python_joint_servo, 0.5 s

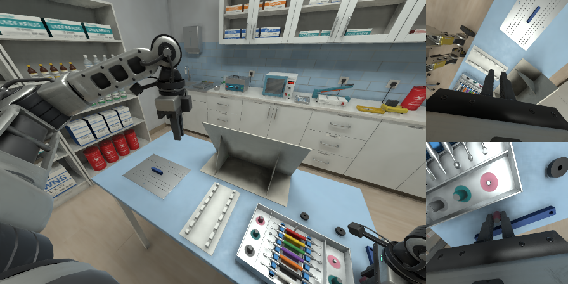R joints 79 57 -109 103 -103 64 -26, 406 -276 20, 0 0 -100, 97 -25 0, 17. L joints 101 63 -78 106 -78 109 -24, 401 300 320, 0 0 -100, 94 34 0, 14. Torso joints 483. Base. Camera 119 40 536, 74 38 -55, 46 -89 0
right.servo_j([1.380, 0.991, -1.898, 1.792, -1.795, 1.121, -0.454])
right.gripper.move(0.017)
left.servo_j([1.765, 1.104, -1.364, 1.852, -1.370, 1.910, -0.426])
left.gripper.move(0.014)
torso.move(0.483)
base.move(0.000, 0.000, 0.000)

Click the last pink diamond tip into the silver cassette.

right.servo_j([1.481, 1.023, -1.889, 1.864, -1.735, 1.204, -0.471])
right.gripper.move(0.010)
left.servo_j([1.762, 1.105, -1.365, 1.854, -1.372, 1.907, -0.427])
torso.move(0.484)
